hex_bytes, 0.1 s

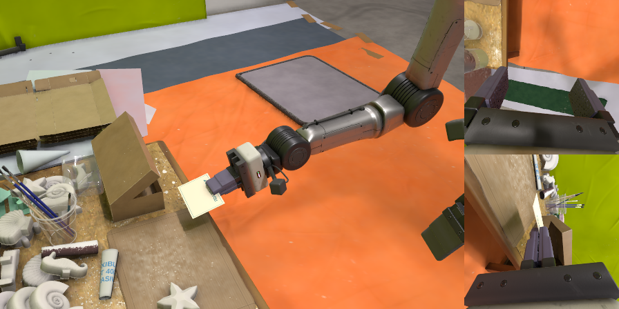R -34 595 703, -87 26 -43, -24 -97 -10, 0. L 295 422 405, -28 93 23, 91 18 39, 94. Camera 670, 0 59 81, 100 0 0

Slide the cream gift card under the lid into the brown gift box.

6F884E7ED87B7FB804FFF7FD8017FF800800800000
